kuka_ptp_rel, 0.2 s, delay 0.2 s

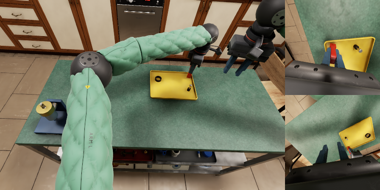R joints 104 48 -81 114 -73 104 -91, 664 -181 253, 0 0 -100, 34 94 0, 32. L joints 97 10 -96 76 97 -87 132, 859 -140 64, 0 0 -100, -92 39 0, 13. Torso joints 450. Camera 301 181 619, 58 -7 -81, -5 -100 5

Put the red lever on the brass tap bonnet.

L: PTP_REL {A1 1.86, A2 0.84, A3 0.25, A4 0.75, A5 1.58, A6 -1.01, A7 -0.08}
L: GRIP(0.0)
